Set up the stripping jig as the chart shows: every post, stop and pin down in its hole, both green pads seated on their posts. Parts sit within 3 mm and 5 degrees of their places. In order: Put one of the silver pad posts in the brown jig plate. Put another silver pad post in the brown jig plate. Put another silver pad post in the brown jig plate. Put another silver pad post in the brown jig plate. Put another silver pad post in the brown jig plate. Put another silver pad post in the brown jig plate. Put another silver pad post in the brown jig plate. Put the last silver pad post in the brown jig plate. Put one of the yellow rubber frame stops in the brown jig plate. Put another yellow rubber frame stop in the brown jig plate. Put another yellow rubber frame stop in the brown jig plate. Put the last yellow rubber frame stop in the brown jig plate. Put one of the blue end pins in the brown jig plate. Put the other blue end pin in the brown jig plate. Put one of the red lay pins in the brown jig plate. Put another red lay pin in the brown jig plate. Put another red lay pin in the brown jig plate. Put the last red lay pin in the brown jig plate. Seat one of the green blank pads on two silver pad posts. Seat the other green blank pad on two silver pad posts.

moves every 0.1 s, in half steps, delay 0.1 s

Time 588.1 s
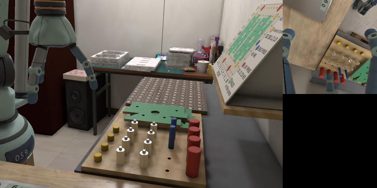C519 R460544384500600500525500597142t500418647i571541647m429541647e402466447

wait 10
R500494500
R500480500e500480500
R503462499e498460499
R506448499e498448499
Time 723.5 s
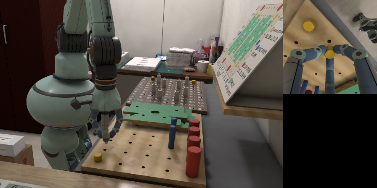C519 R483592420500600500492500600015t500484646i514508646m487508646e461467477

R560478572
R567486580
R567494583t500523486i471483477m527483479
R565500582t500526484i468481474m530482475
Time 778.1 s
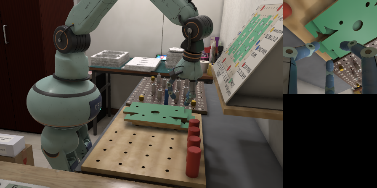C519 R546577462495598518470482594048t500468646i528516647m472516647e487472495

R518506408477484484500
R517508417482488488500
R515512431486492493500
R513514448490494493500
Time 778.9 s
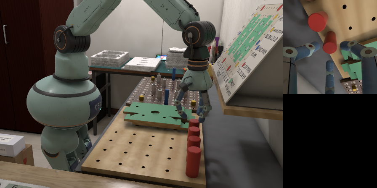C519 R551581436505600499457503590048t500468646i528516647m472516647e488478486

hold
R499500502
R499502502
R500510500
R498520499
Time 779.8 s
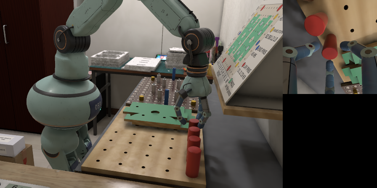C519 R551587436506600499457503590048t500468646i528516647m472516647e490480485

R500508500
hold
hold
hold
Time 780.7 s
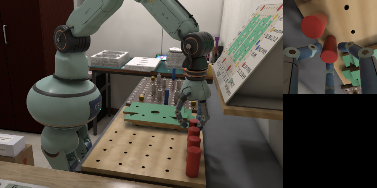C519 R551589436506600499457503590036t500474646i523513647m477513647e490481485

Rt500505500i495497500m505498500
Rt500501500i500499500m501500500
R500500500t500511495i486492492m515492492
Rt500522488i473484482m528484482
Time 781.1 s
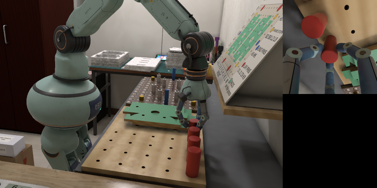C519 R551588436506600499457503590031t500476647i520512647m479512647e490481485

Rt500530482i464480472m536479472
Ri466480473m535480473
Rt500528484i466481474
R500498500m534479473
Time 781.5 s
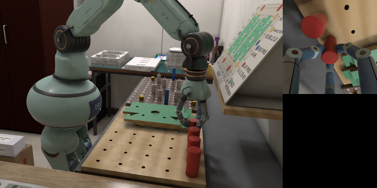C519 R551589436506600499457503590027t500479645i518511646m481511646e490481485

R500494500
R500486500
R499480502
R499470502
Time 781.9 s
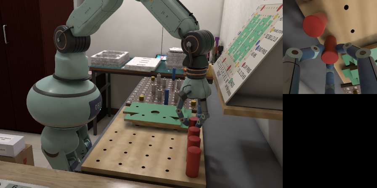C519 R551587436506600499457503590027t500479645i518511646m481511646e490481485

R501456503
R496446514
R488440533
R481442557501500503500
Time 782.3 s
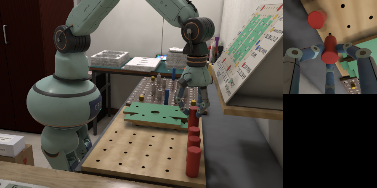C519 R550577438506600499457503590027t500479645i518511646m481511646e487476488

R473450580
R470462595
R470474603
R475484606
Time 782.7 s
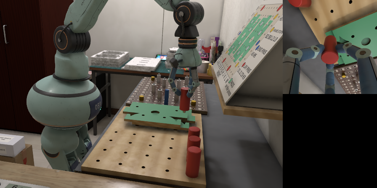C519 R544567456505600499457503590027t500479645i518511646m481511646e480464499

R478492608
R484496607
R488496608501500503500
R492498610
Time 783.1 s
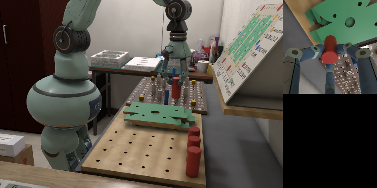C519 R540565480505600498457504590027t500479645i518511646m481511646e472455512

R495502612503500502500
R500502611
R510502608
R515502607502500501500
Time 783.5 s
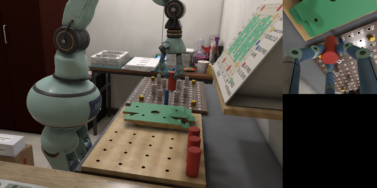C519 R539565504503600499457503590027t500479645i518511646m481511646e469452521

R518500606
R525500606502500501500
R533500609
R539502608503500502500t500527485i465482474m534478473
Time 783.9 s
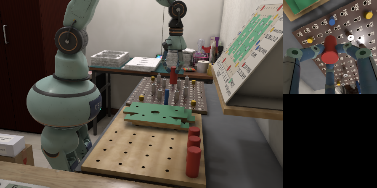C519 R544566528503600498457502590027t500479645i518511645m481511646e471452528

R544500604
R548500602502500501500
R551498597
R556498593
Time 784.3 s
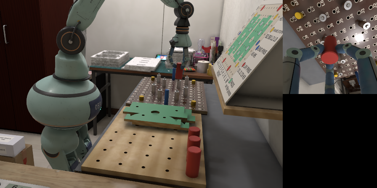C519 R554566551501600499457502590027t500479645i518511645m481511646e479457537

R560500590
R560502586502500501500
R563502583
R568508582
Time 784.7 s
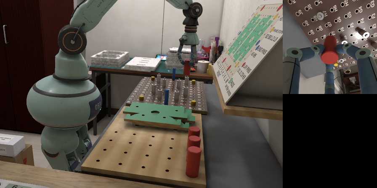C519 R567566570500600499457501590027t500479645i518511645m480511646e490466546

R571514581
R570522575
R565528568
R556536557503500499500
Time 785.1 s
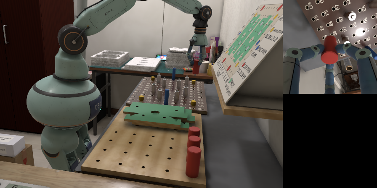C519 R582569588500600499457501590027t500479645i517511645m480511646e502482556

R546546543
R533550527
R519546515
R508534506
